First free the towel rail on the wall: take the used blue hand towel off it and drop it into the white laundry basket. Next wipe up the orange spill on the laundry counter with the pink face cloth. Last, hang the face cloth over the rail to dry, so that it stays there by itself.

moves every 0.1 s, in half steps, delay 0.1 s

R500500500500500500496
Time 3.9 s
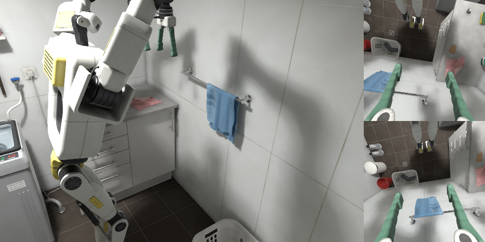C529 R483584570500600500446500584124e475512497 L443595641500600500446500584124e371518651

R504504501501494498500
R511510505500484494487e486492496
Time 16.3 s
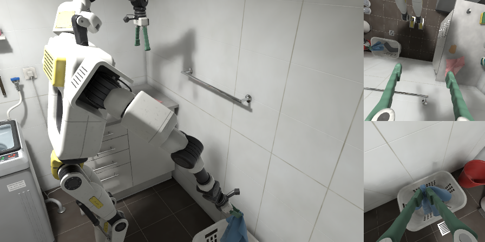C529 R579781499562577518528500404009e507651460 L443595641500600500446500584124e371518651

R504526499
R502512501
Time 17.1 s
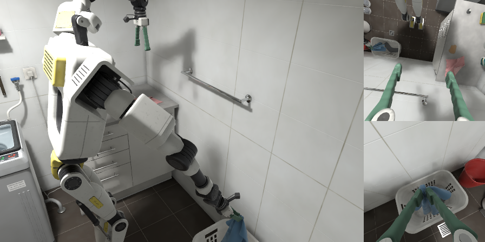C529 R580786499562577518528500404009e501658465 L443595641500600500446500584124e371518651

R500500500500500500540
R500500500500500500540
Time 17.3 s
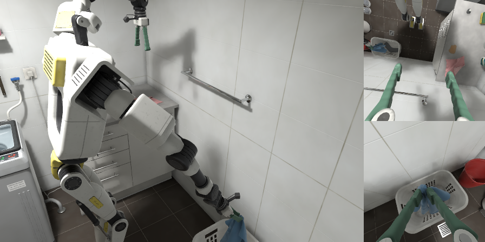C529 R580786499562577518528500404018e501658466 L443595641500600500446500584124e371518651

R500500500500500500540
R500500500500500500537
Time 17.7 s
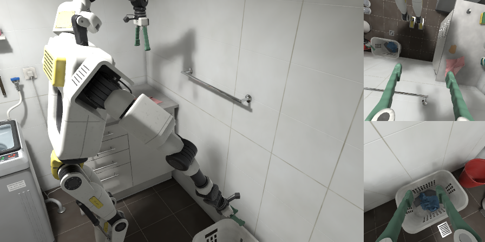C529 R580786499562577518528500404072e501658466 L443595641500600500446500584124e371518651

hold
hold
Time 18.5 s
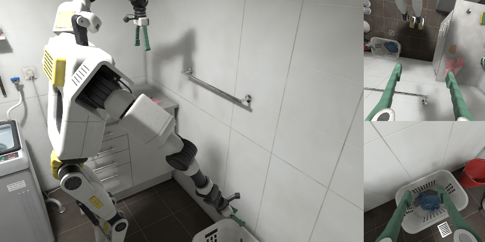C529 R580786499562577518528500404074e501658466 L443595642500600500446500584124e371518651

L492538529500520500500e486508515
L489552541500528500473e485520531
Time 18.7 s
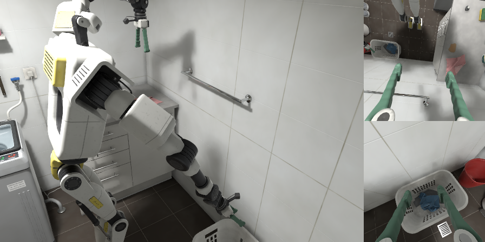C529 R580786499562577518528500404074e502658465 L443598644500600500451500587120e369518651

L486572552500538500500e486532544
L483580562501544498482e484536545
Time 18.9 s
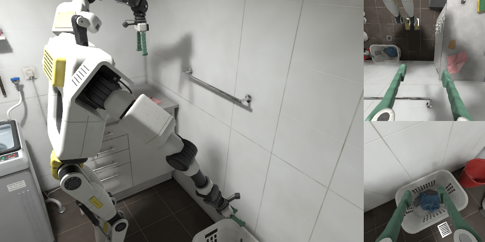C529 R580786498562577518528500404074e502658465 L441605649500600500462500592097e368520654

L483584564500546500500e485542548
L481584561500546500483e489556557
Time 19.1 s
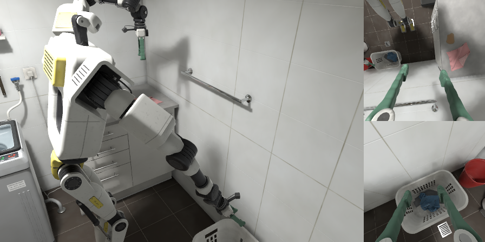C529 R580786499562577518528500404074e501658466 L439614656500600500479500598084e366524659

L483584562501546498500
L483584564501546498493e487556548
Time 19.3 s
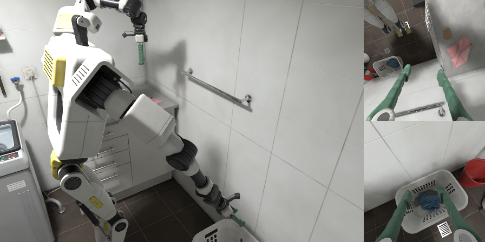C529 R580786498562577518528500404074e502658465 L437623662500600500496500600072e366530666

L482586566502544501500e492556544
L483584564502544501500e492564545
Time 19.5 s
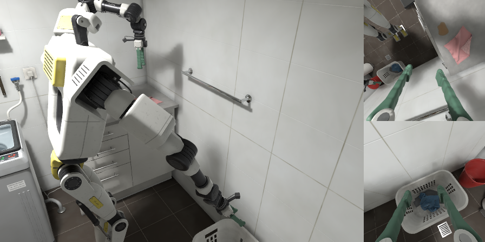C529 R580786499562577518528500404074e502658465 L436632669500600499514501599068e364536671

L483582564500546500500
L483584564501546498500e489558534
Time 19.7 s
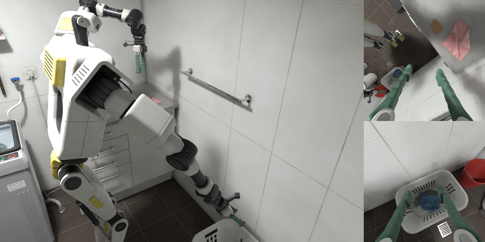C529 R580786499562577518528500404074e502658465 L434642676500600499530501595068e364543676

L481586563502546499500e489564534
L481586563502546499500e490560530
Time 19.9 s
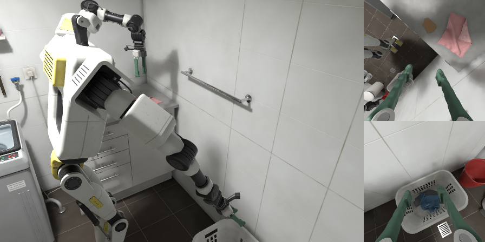C529 R580786499562577518528500404074e502658465 L432651683500600499546501589068e363549679

L483584564502546499500e492560529
L485582562502546499500e491566525
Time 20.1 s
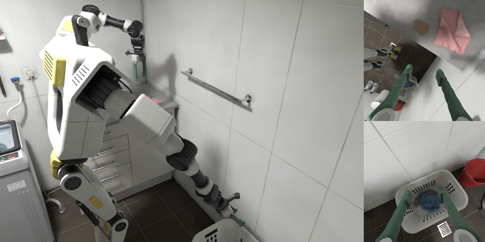C529 R580786499562577518528500404074e502658465 L430660690500600499561501579068e362556683

L483584562500546500500e496566522
L483586564500546500500e497570520
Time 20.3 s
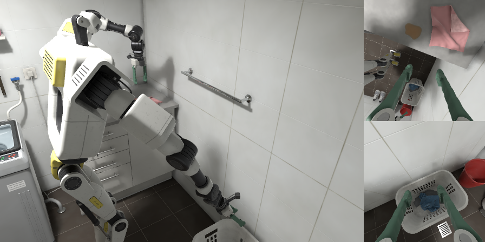C529 R580786499562577518528500404074e502658465 L428670697500600499574501567068e361563686

L485584564502546499500e498566516
L483584564502546499500e501564513
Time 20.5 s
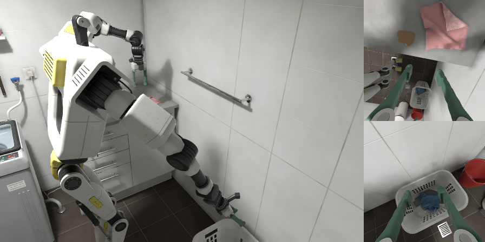C529 R580786499562577518528500404074e502658465 L426679704499600499585501553068e361571688

L485582564501546498500e504566509
L483584562501546498500e506568508
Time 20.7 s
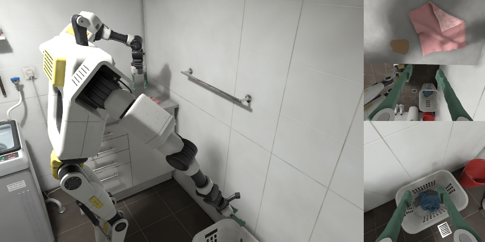C529 R580786499562577518528500404074e502658465 L424688711499600499593501538068e362578689

L487574555502540499500e510552503
L490562545502534499500e512544501
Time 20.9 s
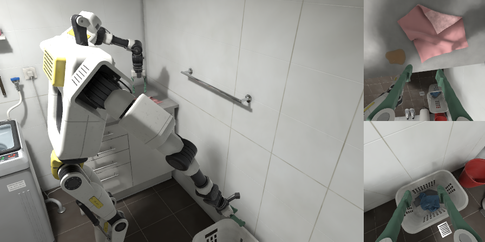C529 R580786499562577518528500404074e501658466 L422697718499600499598501521068e363585690

L496542532502524499500e508534500
L497528520502514499500e504524501
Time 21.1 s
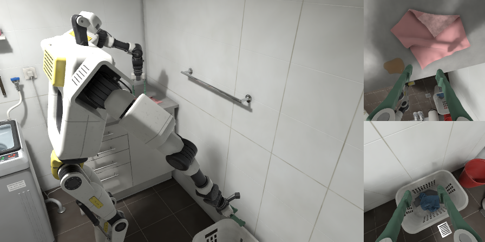C529 R580786499562577518528500404074e501658466 L420704722499600499599501510068e365590690

L499510510502508499500
hold
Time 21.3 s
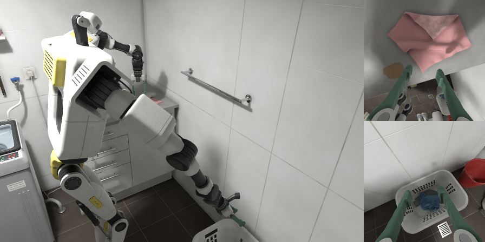C529 R580786499562577518528500404074e502658465 L420706724500600500600500506068e366593690

L500500500
hold
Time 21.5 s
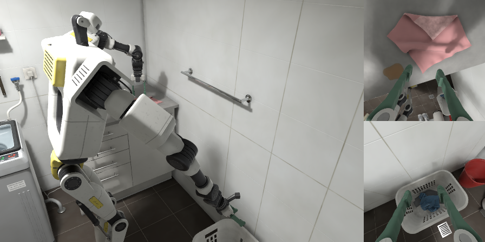C529 R580786499562577518528500404074e502658465 L420706724500600500600500505068e366593690

L502504501
L502514499
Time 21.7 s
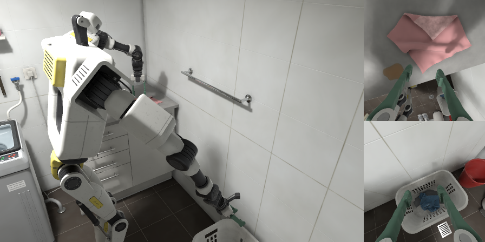C529 R580786499562577518528500404074e502658465 L420706724500600500600500505068e366593690

L501530498
L500552500
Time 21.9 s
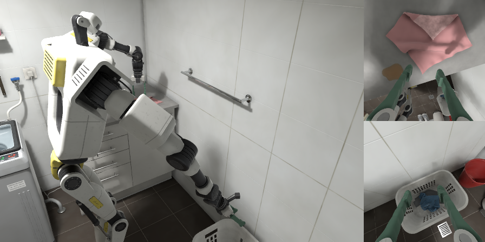C529 R580786499562577518528500404074e502658465 L420708724500600500600500505068e366594690

L501572502498500499500
L500578500
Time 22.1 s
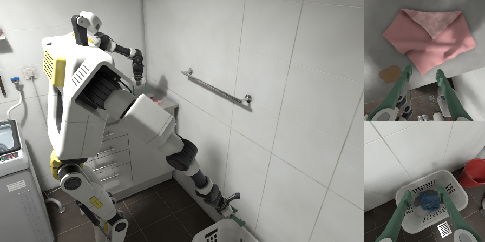C529 R580786499562577518528500404074e502658465 L420715724500600500600500505068e368597690

L502570501
L500554500
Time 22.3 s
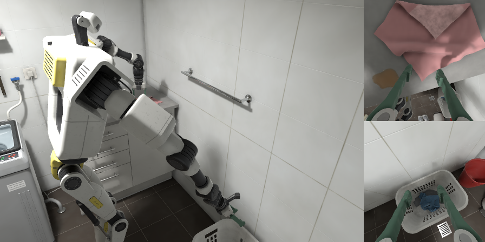C529 R580786499562577518528500404074e502658465 L420723724499600499600501505068e371602689

L500542500
L500528500
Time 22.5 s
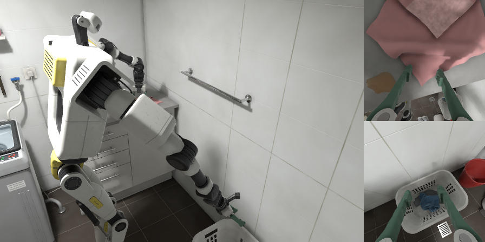C529 R580786499562577518528500404074e502658465 L420729724499600499600501505068e373607688

L500516500
L500510500
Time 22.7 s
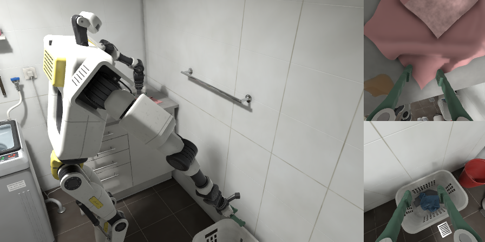C529 R580786499562577518528500404074e502658465 L421730724500600499600500505068e374609687

hold
hold
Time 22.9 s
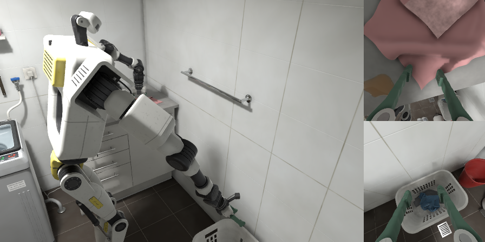C529 R580786498562577518528500404074e502658465 L421731724500600500600500505068e374609687

L500510500500502500490
L500510500500502500490
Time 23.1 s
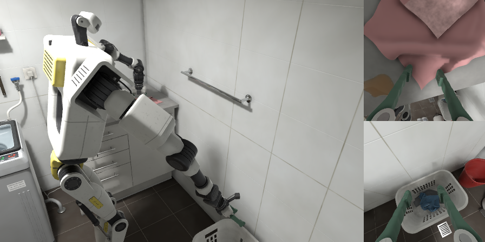C529 R580786498562577518528500404074e502658465 L421731724500600500600500505068e374609687

L500510500500502500490
L500510500500504500500
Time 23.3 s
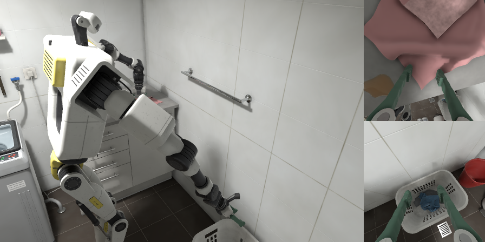C529 R580786498562577518528500404074e502658465 L421731724500600500600500504066e374609687

L498508499500504500490
L498508499498504499490
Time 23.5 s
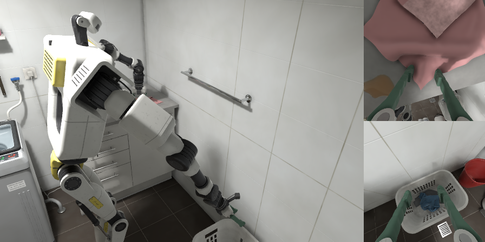C529 R580786498562577518528500404074e502658465 L421731724500600500600500503059e374609687

L498508499498504499490
L498508499500502500490
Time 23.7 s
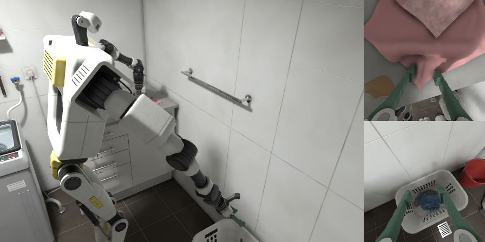C529 R580786498562577518528500404074e502658465 L421731724500600500600500502049e373609688

L498508499500502500490
L500506500500504500490
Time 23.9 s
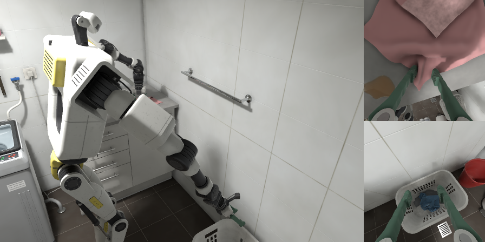C529 R580786498562577518528500404074e502658465 L421731724500600500600500501040e373608688

L500506500499504502490
L500506500499504502490
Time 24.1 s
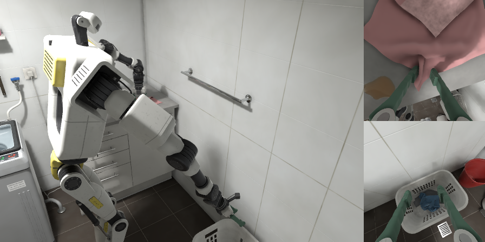C529 R580786498562577518528500404074e502658465 L421731724500600500600500500030e373608688

L498504499498502499490
L496502499498502499490
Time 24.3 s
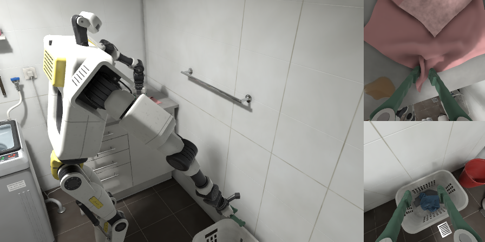C529 R580786499562577518528500404074e502658465 L421731724500600500600500498021e374609687

L493496496500502500490
L489488493500502500493
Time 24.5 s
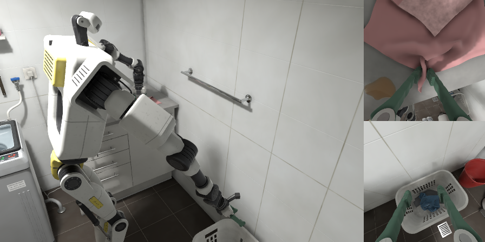C529 R580786499562577518528500404074e502658465 L420731724500600499600500498011e374609687

L483476487500500500495
L477468485e464466511
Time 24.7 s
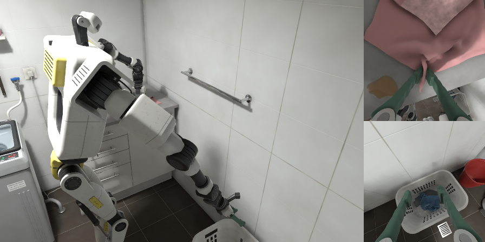C529 R580786499562577518528500404074e502658465 L419729723500600500600500497006e372607688

L481470487
L486480490
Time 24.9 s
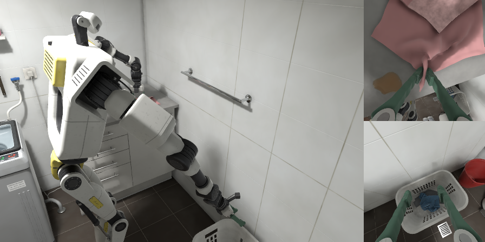C529 R580786499562576518528500404074e502658465 L417725722500600500600500498005e367604689

L493492496
L498498499498500501490
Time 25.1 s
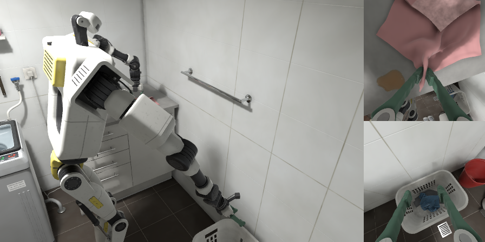C529 R580786499562577518528500404074e502658465 L415724721500600500600500498005e365602690

hold
L500500500500500500500
